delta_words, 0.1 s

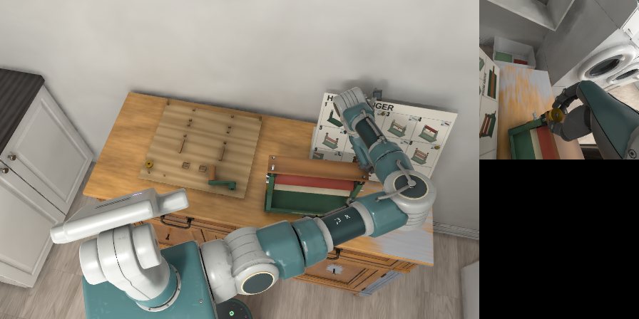R 354 996 536, 1 100 1, 64 0 -77, 22, tips 16 28 125, 24 65 126, 7 64 125, -10 43 56, -22 42 51. Base. Camera 1256, -2 88 48, 100 2 0

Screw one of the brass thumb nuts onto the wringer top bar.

R left 1 down 1 cw 13 close 15t500519495i498490497m499492497r500500500l501499500 B500500500
